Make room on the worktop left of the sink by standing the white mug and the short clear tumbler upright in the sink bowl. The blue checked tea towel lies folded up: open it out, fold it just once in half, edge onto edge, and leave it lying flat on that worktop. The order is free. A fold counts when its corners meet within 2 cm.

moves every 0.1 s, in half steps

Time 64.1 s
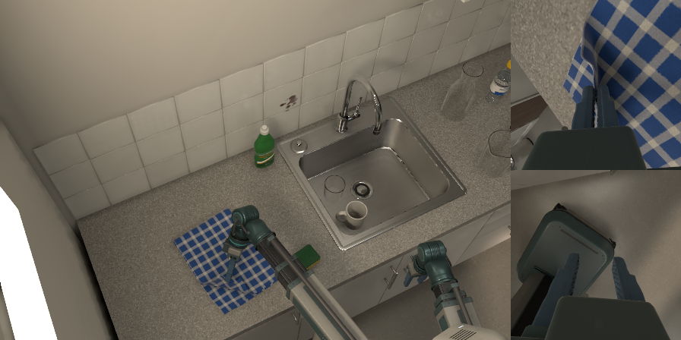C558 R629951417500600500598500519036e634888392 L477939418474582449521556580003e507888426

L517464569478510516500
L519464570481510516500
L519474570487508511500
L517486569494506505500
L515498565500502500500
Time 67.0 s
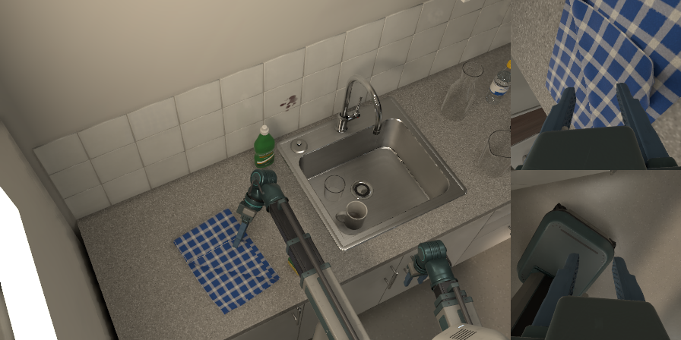C558 R629950417500600500598500519036e634888392 L484934445464575445522564573044e517888457

R501470498e500472500 L501470498e501472498
R501470498e500472500 L501470498e501472498
R501482498e500484500 L501480496e501484498
hold
L501498498
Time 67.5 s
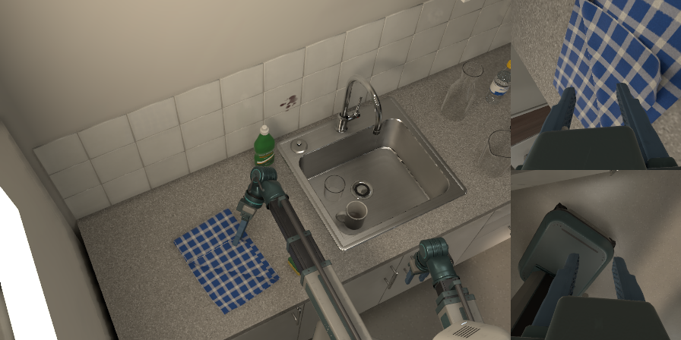C558 R629946417500600500598500519036e634883392 L484930445464575444522565573044e517883457

hold
hold
R480498503506498502500 L498504489504494498500
R457496511511496505500 L494510481507488493503
R434496517515492506500 L489516470511482488500
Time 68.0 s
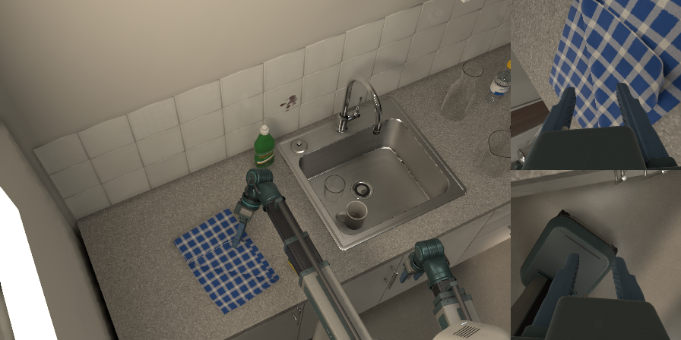C558 R623946419498600505598501521036e632883391 L483932443470578445520561577044e514883455

R420494522519492508500 L487520463514478488500
R414492524523492509500 L484522457515474486500
R411488525523490509500 L484520457515474486497
R409486524522490511500 L484516457515474486500
R406484521522490511500 L488514459515474486493
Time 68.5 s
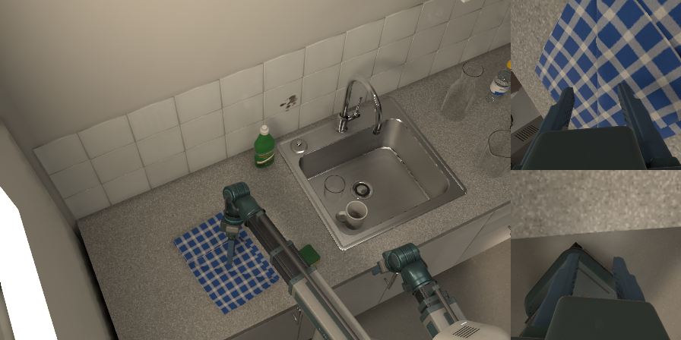C558 R600944426490597523595503530036e618883388 L479938432493587452508549587047e499883444

R410484512519490511500 L488512459514474488500
R413484504518490513500 L488508459513474489500
R414484497515490513500 L488506459511472491500
R412484489513490512500 L491504461507470493500
R410484478511488513500 L492502460507470493500
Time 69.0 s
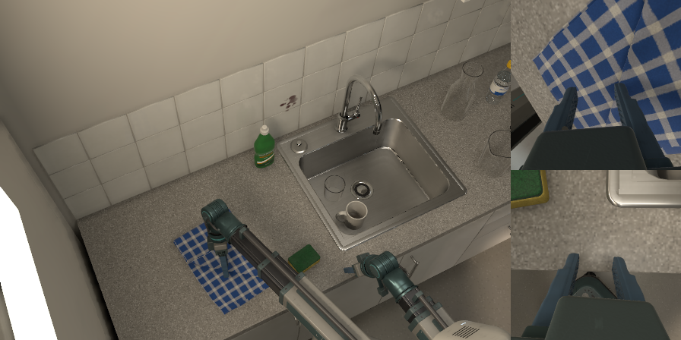C558 R576940426478591535592507539036e605883383 L475940422512591461489540591040e486883430

R409482469510488514500 L492500460509472494496
R411480470510488514500 L492500463508472496500
R413480477511490513500 L493500465508472496500
R415486488507492510500 L492500470506474495500
R415492498503492507500 L491498474505478496500
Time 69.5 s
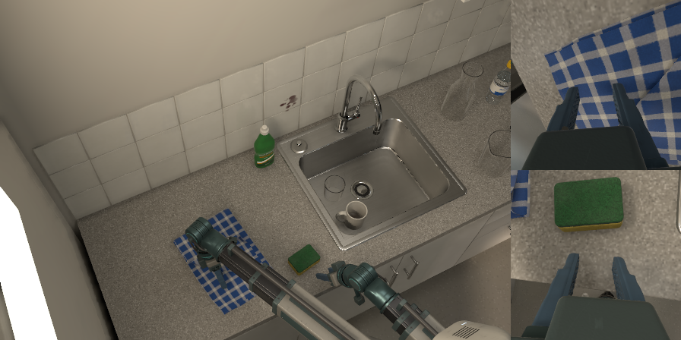C558 R552937420466585539587513547036e593883377 L473941414525593472468535588036e478883416

R435496505 L495496479504484498500
R470498503 L497496483501488498500
R496498499 L499496487501492498500
hold
hold
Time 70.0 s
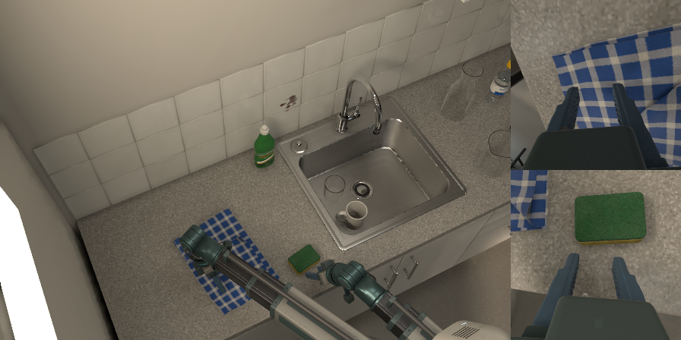C558 R546937421465585539586513549036e586883379 L472941411528593475462534586036e475883411

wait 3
R502498501
hold
R503498500
hold
hold
R481498506498498499500 L502496497500498500500
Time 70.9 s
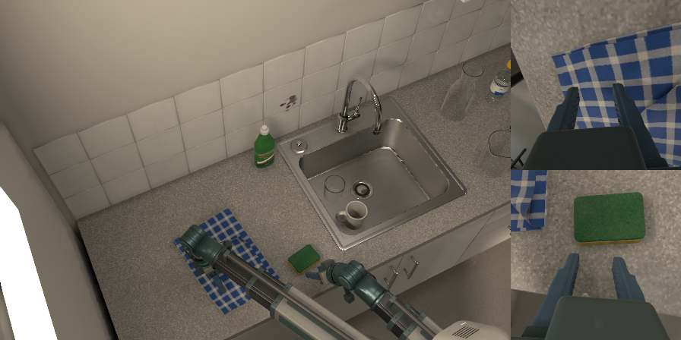C558 R546937421465585539586513549036e586883379 L472941411528593475462534586036e475883411

R457500511 L501496496502494501500
R434502517497496498500 L499498494503492500500
R424502520496496499500 L497498493501490498500
R419502523496496499500 L497496490501488498500
R418502525496496499500 L497496490501488498500
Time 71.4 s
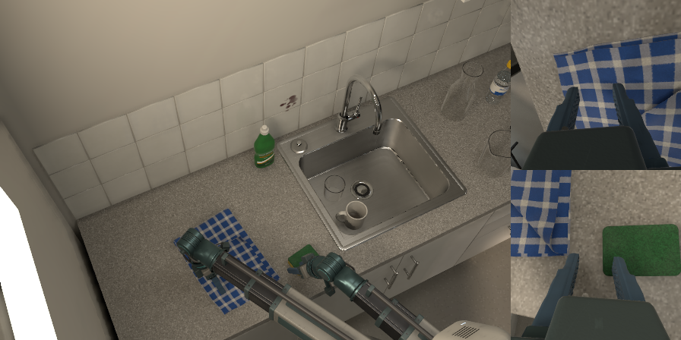C558 R529938426465587535585514551036e570883387 L471941409530593479456534583036e473883408

R415500525496496499500 L500496490503490500500
R415502525495496497500 L500496493503490500500
R419508531491496491500 L502496494503492500500
R423516538486498485500 L502496494501494498500
R429520545481498479500
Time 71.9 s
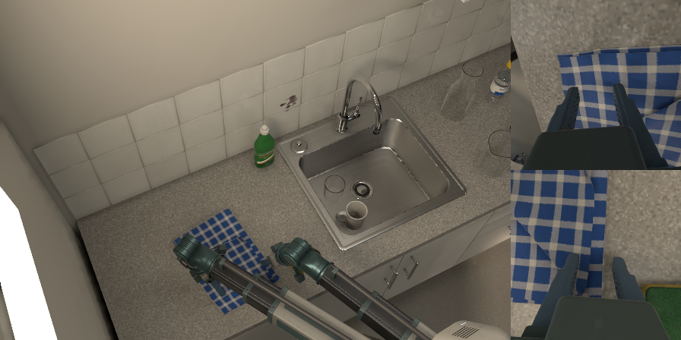C558 R508940435470591527584512553036e546883401 L471941408533593483450533580036e471883405

R433522548477500476500 L501496498
R436518548475500473500
R439514547475500473500
R445508542479500475500
R456502535482500480500 L501496498
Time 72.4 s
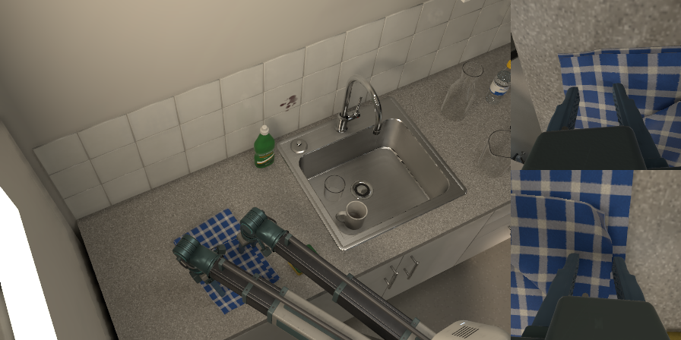C558 R491946447492599507586503551036e516883426 L471941408533593483449533580036e471883405

R468498524488500486500
R480496515493500490500
R490496507495500494500
L503496500
hold
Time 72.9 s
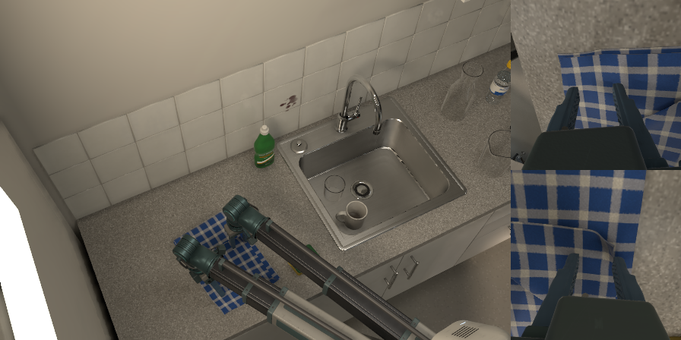C558 R485946451501600500586500551036e505883435 L471941408533593483449533580036e471883405

hold
R497496500502500501500
R494496501
R496496499502502501500
hold
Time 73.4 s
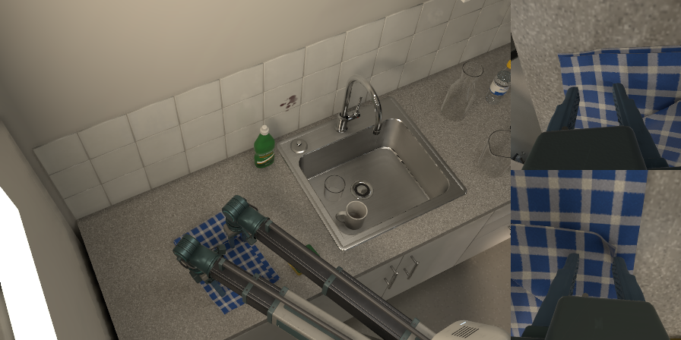C558 R484946451500600501586500551036e504883435 L471941408533593483449533580036e471883405

L501496498
hold
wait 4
R501498498 L501498498
R501500498 L501500498
R501502498 L501502498
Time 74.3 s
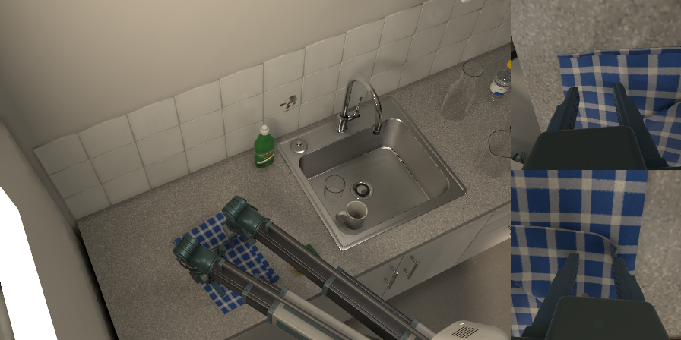C558 R484947451500600501586500550036e505883435 L471942408533593483449533580036e471883405

R501502498 L503502500
R501504498 L503504500
R503504500 L503504500
R503504500 L501506498
R503504500 L501506498
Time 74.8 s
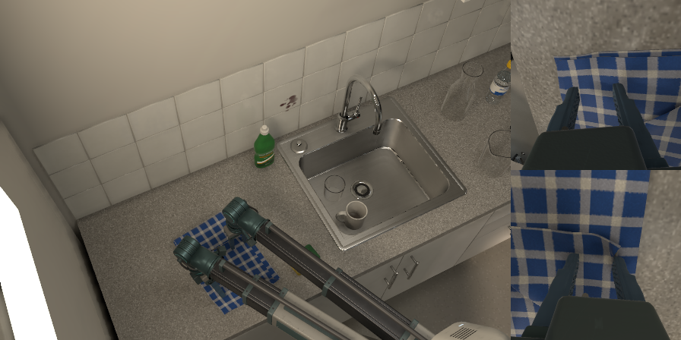C558 R484949451500600501586500550036e505885435 L471944408533593483449533580036e471885405

R501506498 L501506498
R501506498 L501506498
R501506498 L501506498
R501506498 L501506498
R500506500 L501506498
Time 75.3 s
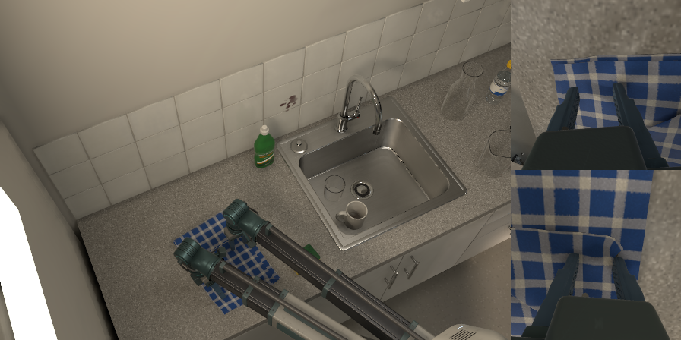C558 R485951451500600501586499550036e505888435 L471946407533593483449533580036e471888405

R501494498e499496502 L500494500e497496500
hold
R499496502500500500500
hold
L504496498
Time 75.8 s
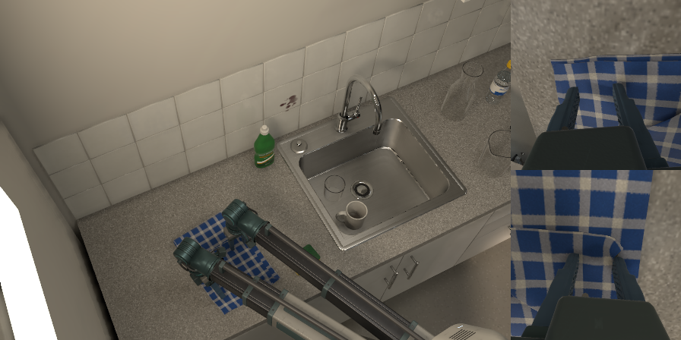C558 R484951451500600502586499550036e504888434 L471946407533593483449533580036e471888405

R502496501
R502496501500500500490
R502496501500500500490
R500496500500500500490
hold
R500496500500500500490
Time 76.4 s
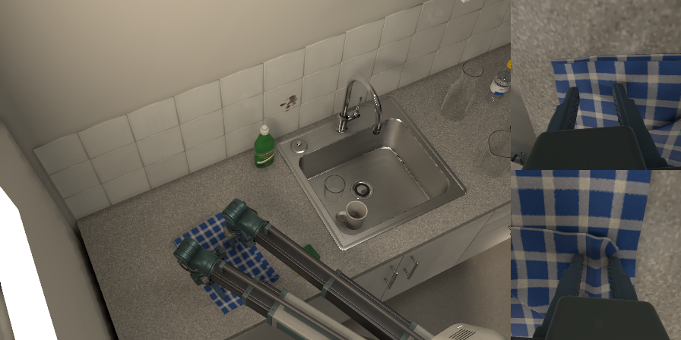C558 R484951452500600502586499550019e504888434 L471946407533593483449533580036e471888405

R501496498499500502490
R501496498499500502492
R503496500500500500492
R501496498500500500492
hold
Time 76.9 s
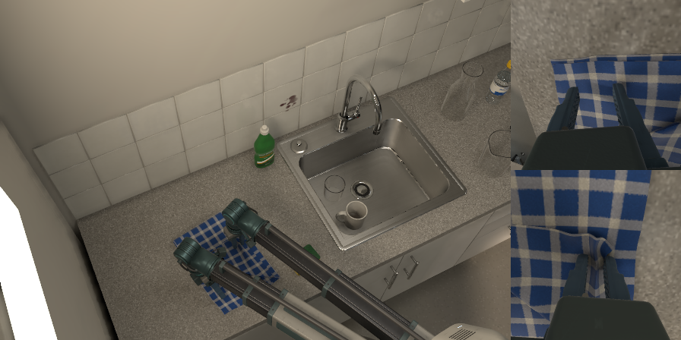C558 R484951452500600501586499550010e504888435 L471946407533593483449533580036e471888405

hold
R500496500500500500495
hold
hold
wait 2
R501492498 L501492498
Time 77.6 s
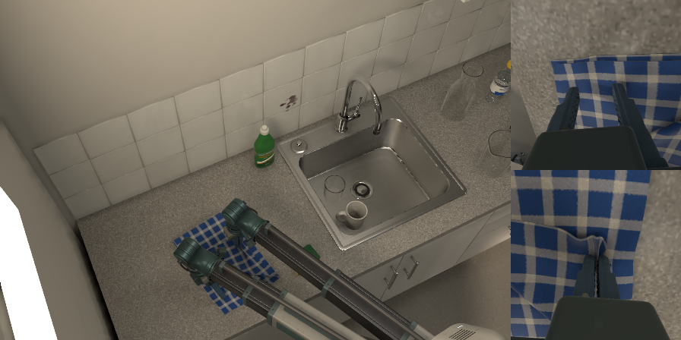C558 R484951452500600501587499550002e504888435 L471946407533593483449533580036e471888405

R501484498e500486500 L501482498e497486500
R501474498e500478500 L501474498e499478502
R503474500e500480500 L503474500e499480502
hold
hold
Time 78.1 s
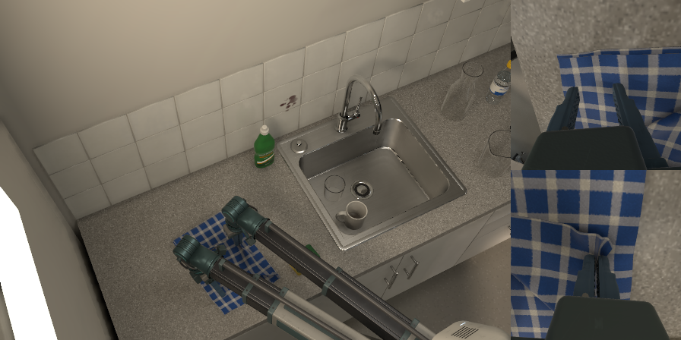C558 R484947452500600501586499550002e504884435 L471942408533593483449533580036e471884405

hold
hold
R501496498495502507500 L502502494503500507500
R502494497491506513500 L503506490506498512500
R502492497486510520500 L506510485510498520500
R501488496483510524500 L506512485511498525500
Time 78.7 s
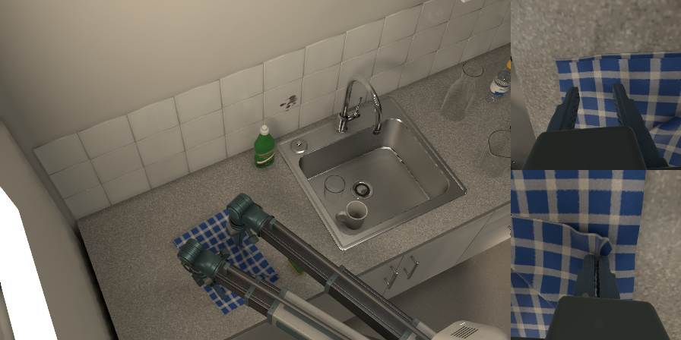C558 R484947451492600496588509547002e509884437 L471944406526596487446526580036e476884401

R502484497480512528500 L508510481513498527500
R504480498480512528500 L507508480513496527500
R503478500483512524500 L506504482513496524500
R501480498486510520500 L504500488510498520500
R501482498490506515500 L501498491507500515500
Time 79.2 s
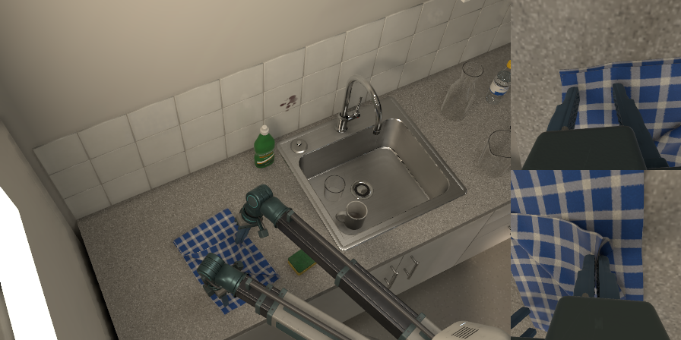C558 R485943451470594482587534534002e522884444 L473947402505600498441505581036e491884390

R501486498493504510500 L503496492505500511500
R501490498497502505500
hold
hold
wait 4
R501498498 L501498498
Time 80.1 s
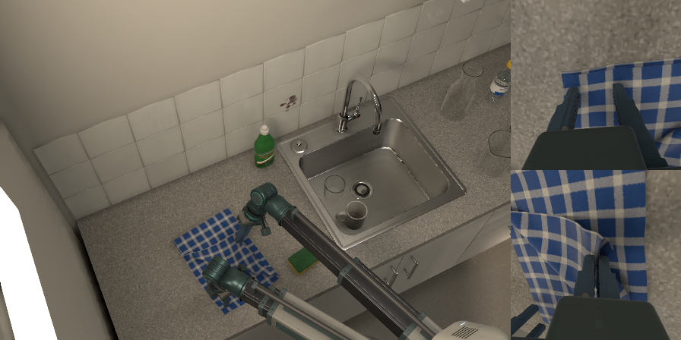C558 R484942451466592480586539531002e524884445 L473947401501600500441500581036e494884388

L501500498
R501500498 L501500498
R501502498 L501502498
R503504500 L501504498
R503504500 L501504498
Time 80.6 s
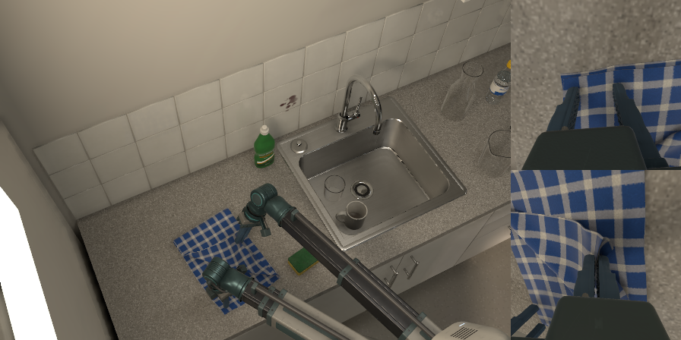C558 R485943451466592480586539532002e524885445 L473948401501600500441500581036e494885388

R501504498 L501506498
R501506498 L503506500
R501506498 L503506500
R501506498 L501506498
R501506498 L501506498
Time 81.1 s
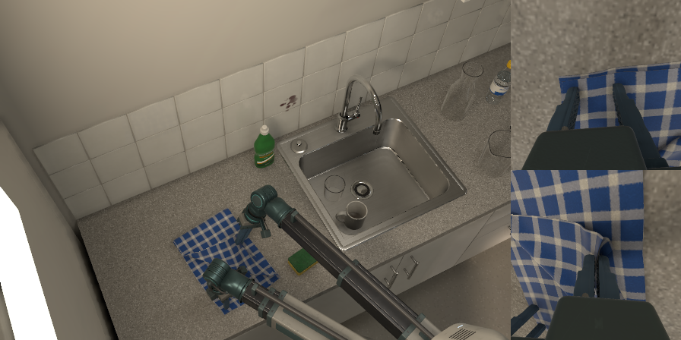C558 R484946451466592480586539532002e524888445 L473951401501600500441500581036e494888388

R501506498 L501506498
R501496498e499498502 L501496498e497498500
hold
L499496502500500500500
L500496500
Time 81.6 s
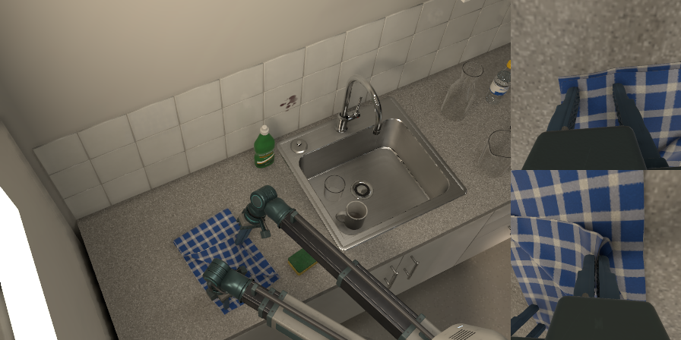C558 R484946451466592480586539532002e524888445 L473951401500600500441500581036e494888388

hold
L500496500500500500490
L500496500500500500490
L500496500500500500490
hold
L501496498502500501490
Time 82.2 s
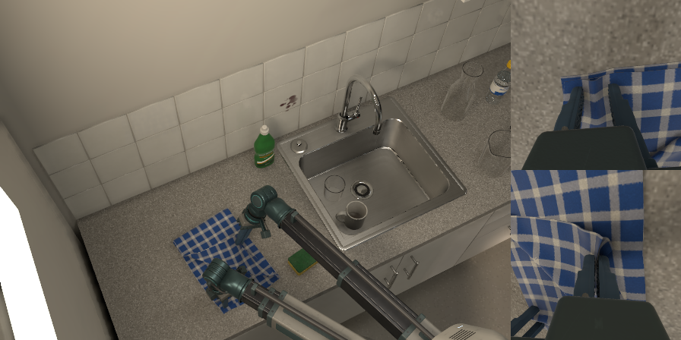C558 R484946451466592480586539532002e524888445 L472951401500600500441500581019e493888388

L501496498502500501490
L501496498500500500492
L501496498500500500492
L501496498500500500492
hold
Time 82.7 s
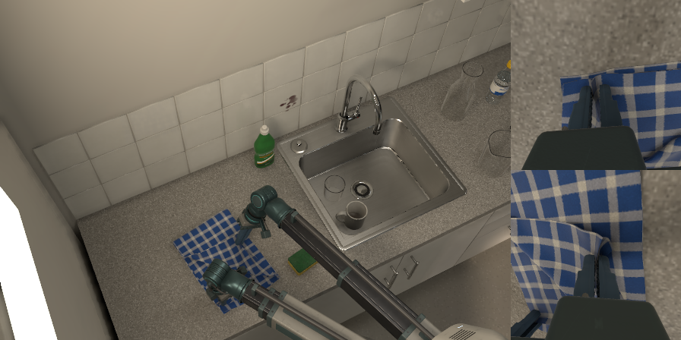C558 R485946451466592480586539532002e524888445 L472951401500600500441500581008e494888388

L501496498500500500495
hold
hold
hold
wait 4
R501494498 L501494498
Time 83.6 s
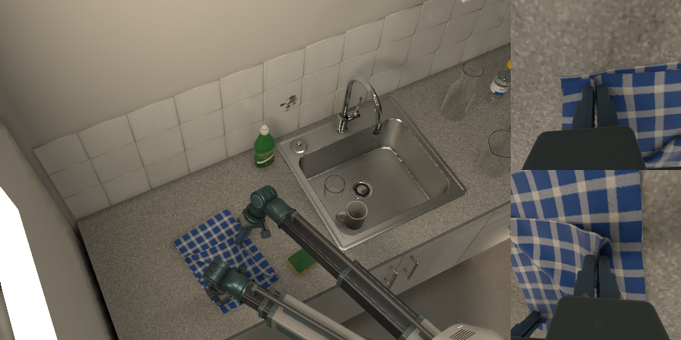C558 R484946451466592480586539532002e524888445 L472951401500600500441500581003e494888388

R501486498e499490502 L501486498e499490502
R501474498e499478502 L501474498e499478502
R503462500e499466502 L503462500e499466502
R503450500e500460503 L503450500e499460502
R501440498e504454505 L501440498e499454502
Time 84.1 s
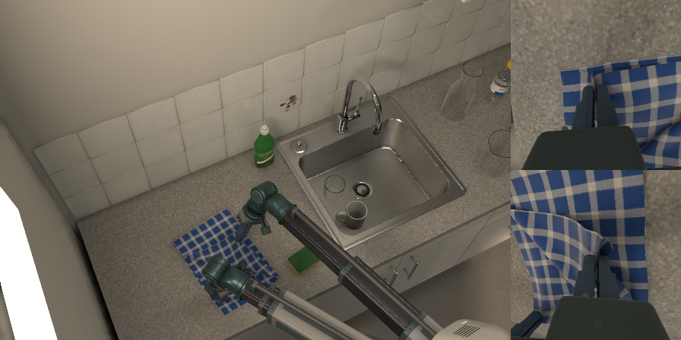C558 R485938451465592480586540531002e524881445 L472943401500600500441500581003e494881388

R501438498e504454505 L501438498e497454500
R501440498e502454504 L501438498e497454500
R503438500e500454503 L501436498e499454502
R503440500e500454503 L501438498e499454502
R503442500e499454502 L501438498e499454502
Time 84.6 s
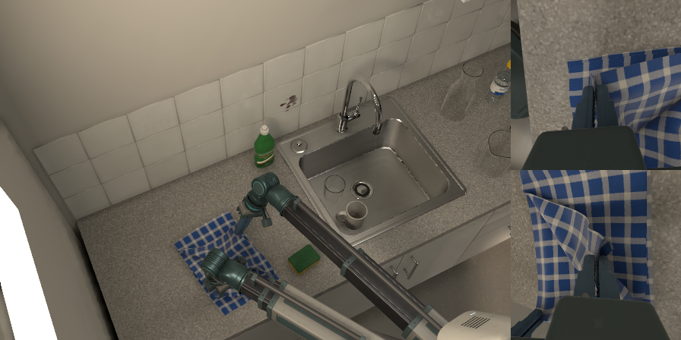C558 R485925451464591479586541531002e525869446 L472931401500600500441500581003e494869388

R501440498e499454502 L503436500e499454502
R501442498e497454500 L503438500e499454502
R501442498e499454502 L501438498e497454500
R501442498e499454502 L501438498e497454500
R501442498e499454502 L501438498e497454500
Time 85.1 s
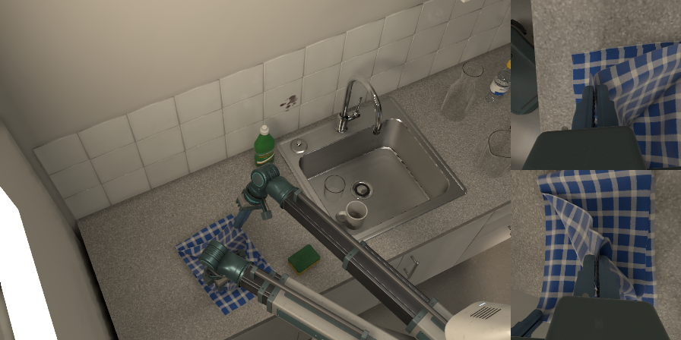C558 R484912451464591479586541531002e525856446 L472918401500600500441500581003e494856388

R501442498e499454502 L501438498e499454502
R501442498e499454502 L501438498e499454502
R501448498e496454499 L501444498e499454502
R501460498e492460497 L503456500e499460502
R501476498e494478498 L503474500e499478502
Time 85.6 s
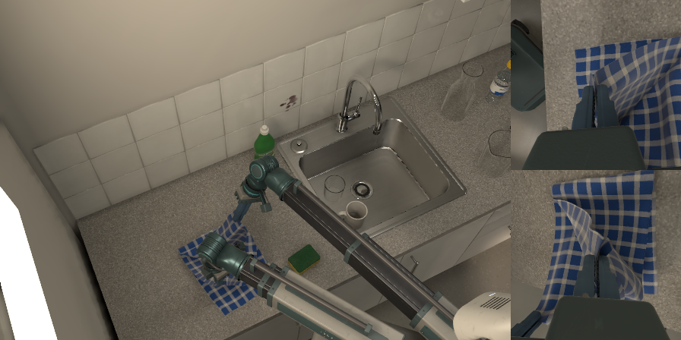C558 R484901451466592480586539532002e524844445 L472907401500600500441500581003e494844388

hold
hold
hold
L502496497
hold
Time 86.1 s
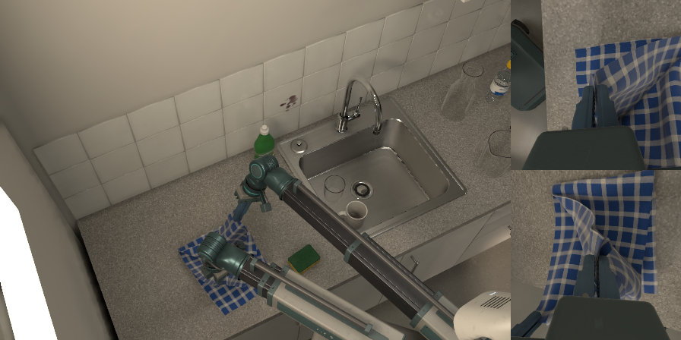C558 R484901451466592480586539532002e524844445 L472907401500600500441500581003e494844388

hold
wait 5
R507494497502508504500 L484496501505500503500
R511490498503516507500 L464494502511500508500
R517488497505526511500 L447492499518502513500
R518486498505532513500 L434490497522502518500
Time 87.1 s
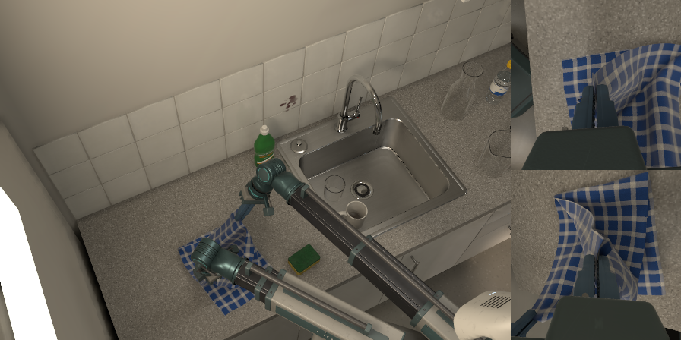C558 R486900451459590487588543521002e529843442 L464906402494599509442489581003e491843385

R521484498506534516500 L428486498525502520500
R520482500506536516500 L430482499525502520500
R521480498507536515500 L431478500525504520500
R520480497507534515500 L430474501525502520500
R517474497504530518500 L432468503526500521500
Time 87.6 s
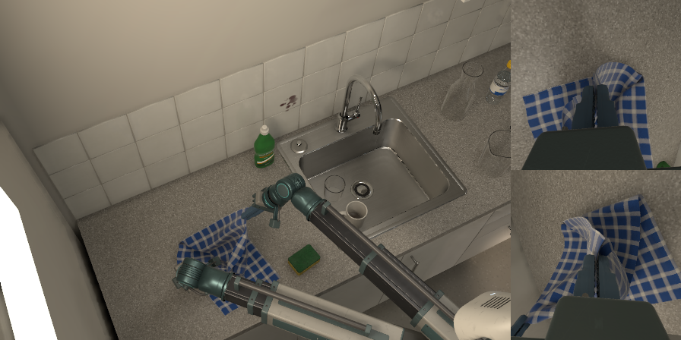C558 R491896451446584507584555496002e542844429 L445902402478592531448461576003e483844374

R517468497504524522500 L434462507528498523500
R517462497504518525500 L435456508530496524500
R515456496505516528500 L435450505530494524500
R513454495503516530500 L433446504530494524500
R516452494505514528500 L433442504531494522500
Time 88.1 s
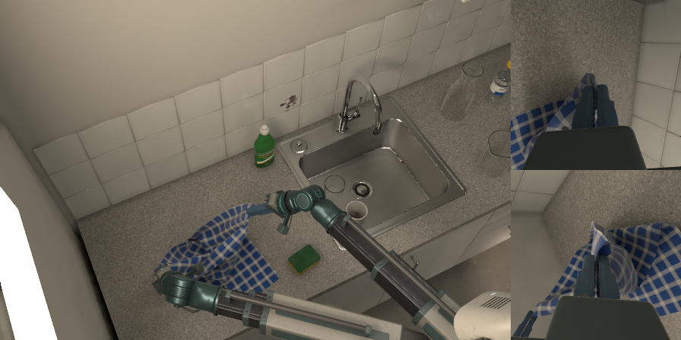C558 R495886450430569520567573485002e555844420 L427891404459575552456433560003e478844366

R519450494505514528500 L438436505531494522500
R520448492505514528500 L443432504531494522500
R517444493506514529500 L453430503530494524500
R515440493508512530500 L460424501531494525500
R513432492508508533500 L474420499531494525500
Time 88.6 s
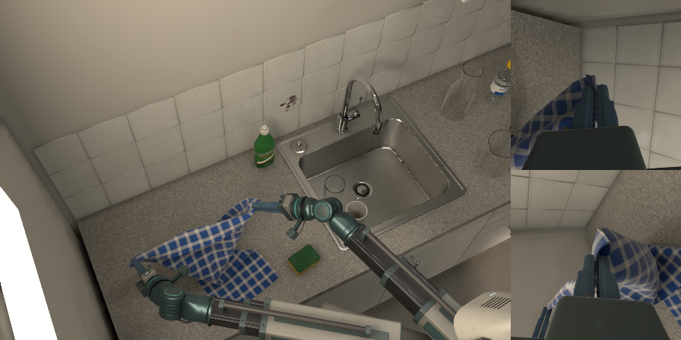C558 R499873449418547532544588483002e566844410 L413874405443548567469412537003e474844359

R511424491512504535500 L486418492530496527500
R510418490513502537500 L497416488529496525500
R509414487515502538500 L504414484530496527500
R510412485515500538500 L510414483530496527500
R510412483515498538500 L512412484529494528500
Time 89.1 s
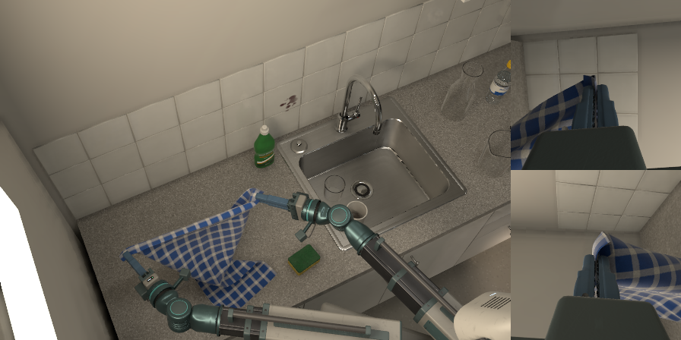C558 R501853446408515537514599494002e574844403 L413854402434516573489401512003e479844353

R511410481515498538500 L512410484529494528500
R514410478515498538500 L510410480527494527500
R515410476515498538500 L510410475529494528500
R515410476515498538500 L511410471529496528500
R514410473515496538500 L513410472529496528500
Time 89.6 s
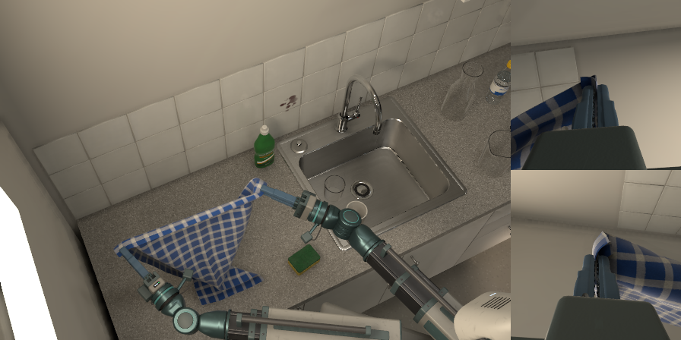C558 R504832440408482535483598506002e578844399 L415833396430482570513402487003e484844350

R515412469515494538500 L513412475529498528500
R515412469515494538500 L515414476526498529500
R514420470513494537500 L511436481519498521500
R510446480510496524500 L507468490510498510500
L504488498
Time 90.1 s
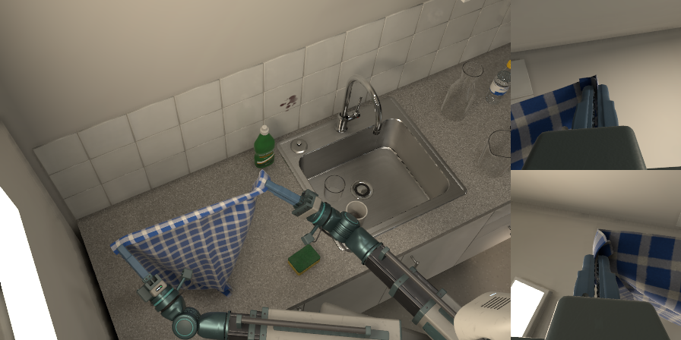C558 R507815434415455529458589514002e576844397 L417819391434460563529409472003e484844349

hold
hold
R503496500499500502500
hold
hold
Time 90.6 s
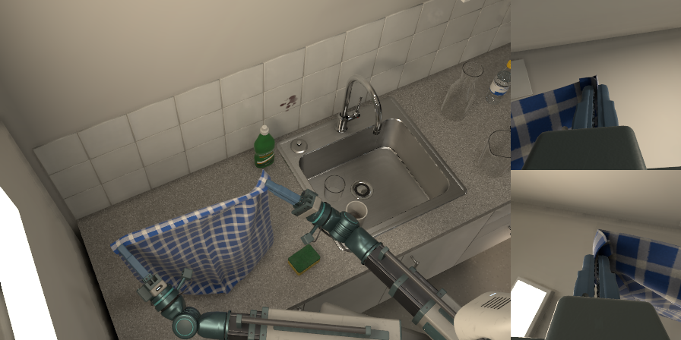C558 R507815434416455529457589514002e576844397 L417819392434460563529409472003e484844349

L503494500
hold
hold
L503496500
hold
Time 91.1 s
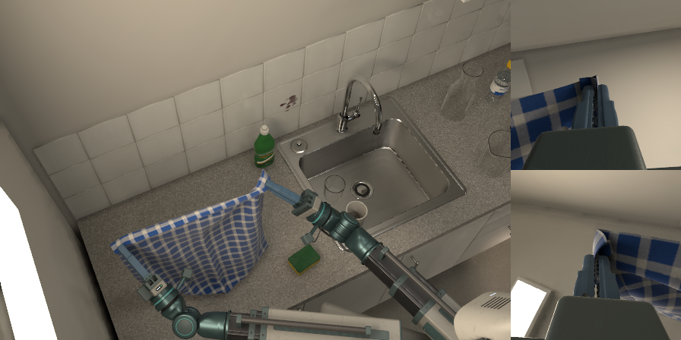C558 R507815434416455529457589514002e576844397 L417819392434459563529409472003e484844349

hold
hold
hold
hold
hold
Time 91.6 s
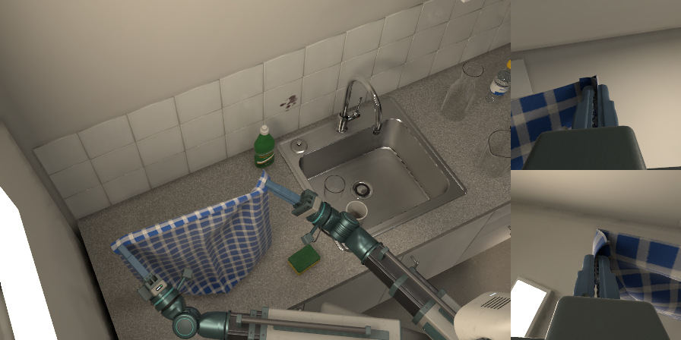C558 R507815434416455529457589514002e576844397 L417819392434459563529409472003e484844349

hold
hold
hold
hold
hold
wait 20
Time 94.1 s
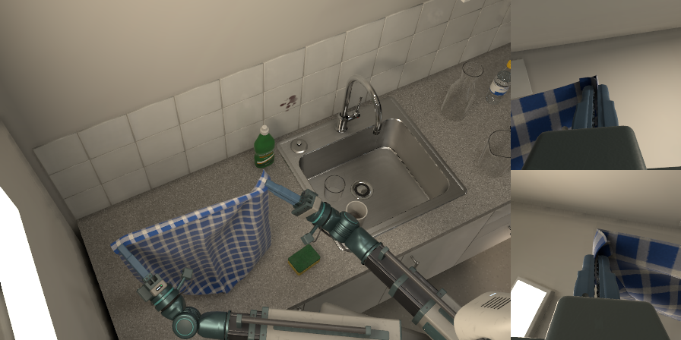C558 R507815434416455529457589514002e576844397 L417819392434459563529409472003e484844349

R506484492503498507500 L506480492505500506500
R509470487505496513500 L510462485512500514500
R511458481508494520500 L515446479518500520500
R512448477509494526500 L516436474523500524500
R513442472508494530500 L515432472526502526500
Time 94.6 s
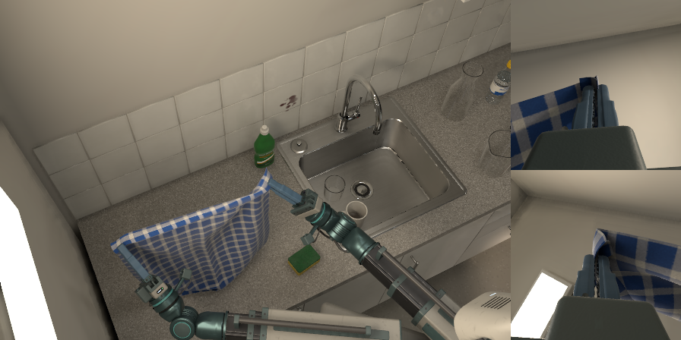C558 R508807430422441523443581517002e574844397 L420808387441442557541418460003e482844349

R517442470509492531500 L517434470525502527500
R517448473509492529500 L515444472523502524500
R515458479507494525500 L515454476519502518500
R510468485503496520500 L513466482514500515500
R508478489502496514500 L511476488510500510500
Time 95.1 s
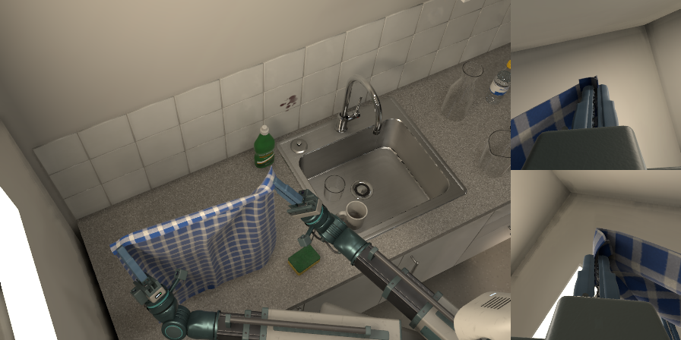C558 R511797424436425515427566517002e569844397 L423797381454425547554434447003e477844349

R505486493501498508500
L506492499
L503494500500500503500
hold
L503496500500500500500
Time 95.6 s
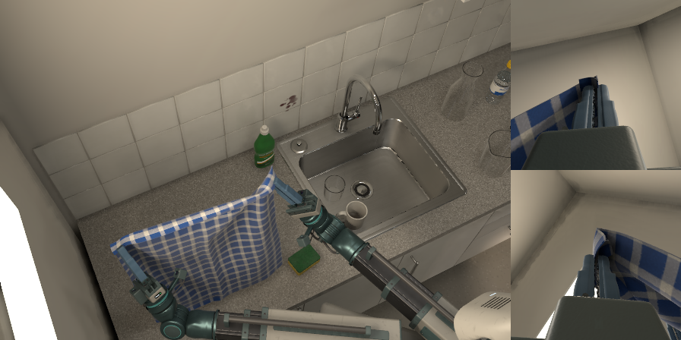C558 R511796424437423515425564517002e568844397 L423796381455423546554436446003e477844350

hold
hold
hold
hold
hold
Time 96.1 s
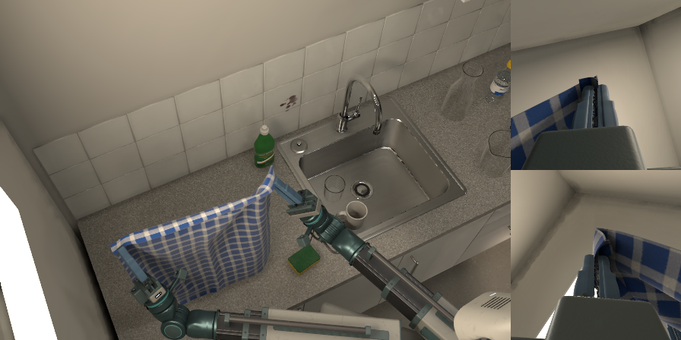C558 R511796424437423515425564517002e568844397 L423796381455424546554436446003e477844350

hold
hold
hold
hold
hold
